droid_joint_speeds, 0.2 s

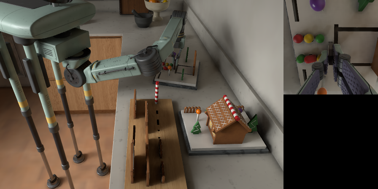R joints -9 107 -78 88 -73 102 -7, 531 437 78, 0 0 -100, 96 29 0, 8. Torso joints 618. Base. Camera 977 -648 682, -43 69 -59, 85 53 0

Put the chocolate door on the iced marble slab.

[0.01, -0.03, -0.02, 0.03, -0.02, -0.03, 0.01, 0.93, 0.000, 0.000, 0.000, 0.00]
